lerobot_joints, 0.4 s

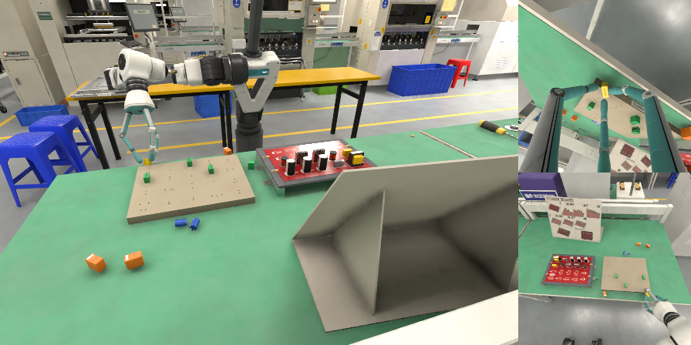R joints 134 100 -98 132 77 -76 -58, 596 -488 17, 56 -2 -83, -1 100 -3, 25, tips 0 -20 202, 9 10 198, -21 11 201. Torso joints 109. Base. Camera 1366 -376 398, -81 26 -53, 30 95 0
{"j1.pos": 133.8, "j2.pos": 99.8, "j3.pos": -97.7, "j4.pos": 132.2, "j5.pos": 77.4, "j6.pos": -75.7, "j7.pos": -57.5, "grip.pos": 14, "thumb_x.pos": 0.0, "thumb_y.pos": -20.3, "thumb_z.pos": 202.4, "index_x.pos": 8.6, "index_y.pos": 10.2, "index_z.pos": 198.0, "middle_x.pos": -21.0, "middle_y.pos": 10.7, "middle_z.pos": 200.9, "t1.pos": 109.1, "forward.pos": 0.0, "left.pos": 0.0, "turn_left.pos": 0.0}

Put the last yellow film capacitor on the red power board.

{"j1.pos": 133.9, "j2.pos": 99.0, "j3.pos": -97.4, "j4.pos": 131.4, "j5.pos": 78.5, "j6.pos": -76.7, "j7.pos": -57.2, "grip.pos": 17, "thumb_x.pos": 0.0, "thumb_y.pos": -21.4, "thumb_z.pos": 199.5, "index_x.pos": 18.1, "index_y.pos": 10.9, "index_z.pos": 199.1, "middle_x.pos": -18.9, "middle_y.pos": 10.4, "middle_z.pos": 199.3, "t1.pos": 109.2, "forward.pos": 0.1, "left.pos": 0.1, "turn_left.pos": 0.0}
